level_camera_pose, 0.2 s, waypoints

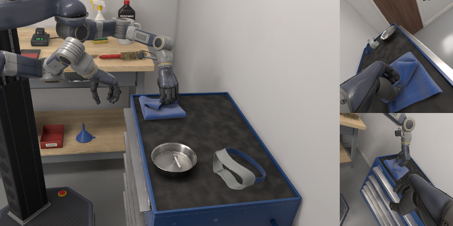R -188 612 1044, 0 100 0, 81 0 59, 29, tips 15 25 125, 21 68 125, 4 69 125, -12 69 121, -27 70 109. L 27 706 1228, -1 100 0, -27 -1 96, 14, tips 15 -35 123, 21 -63 125, 4 -65 125, -13 -64 122, -28 -66 110. Camera 740, 4 53 85, 100 -8 0
R453653511500600500581500559029t500500500i500500500m500500500r500500500l500500500 L507676557499600500473499596014t500500500i500500500m500500500r500500500l500500500

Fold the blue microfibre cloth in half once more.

Rt500499500i500501500 L507676557499600500473500596037t500517502i501491501m500495501r500495499l501494499
